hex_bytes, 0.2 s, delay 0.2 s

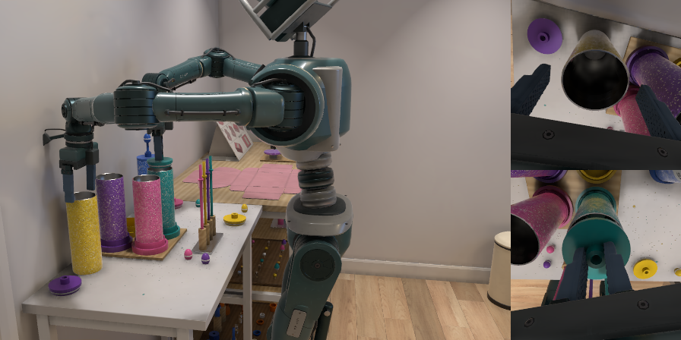R -285 327 1421, 0 100 -1, -7 1 100, 20. L -446 371 1203, -6 100 1, 17 0 99, 97. Base. Camera 587, 0 25 97, 100 0 0

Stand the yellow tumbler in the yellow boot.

8037FC868800800800EAA7FC80587B8017F88006AF800800800
